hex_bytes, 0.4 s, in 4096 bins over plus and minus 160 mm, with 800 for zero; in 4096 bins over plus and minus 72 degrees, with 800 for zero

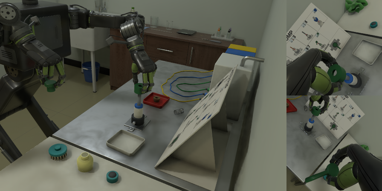R -276 339 716, -1 100 1, 98 1 -20, 31, tips 15 23 125, 24 68 126, 6 69 125, -10 43 56, -22 42 51. L 17 398 842, 0 100 0, -62 0 79, 37, tips 14 -20 124, 23 -73 125, 6 -71 125, -10 -43 56, -22 -42 51. Base. Camera 563, 3 46 89, 100 -7 0

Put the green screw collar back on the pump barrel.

800800800800800800D678008008008008008008008008008008008008008008007FF8028E8800800800C2E800800800800800800800800800800800800800800800800800800
